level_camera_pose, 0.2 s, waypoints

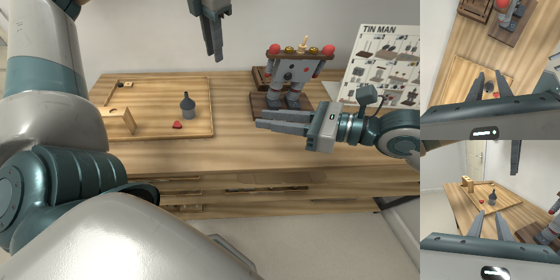R 147 317 330, -77 36 52, 56 0 83, 33. L 14 228 525, 15 97 19, 54 8 -84, 33. Base. Head 36 51. Camera 1264, 0 78 63, 100 0 0
R537579333423536552556500583033 L504557381515597519554508416033 B500500500 E500500

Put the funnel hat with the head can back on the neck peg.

R551576320425539553558500582033 L494569380491599505528507404033
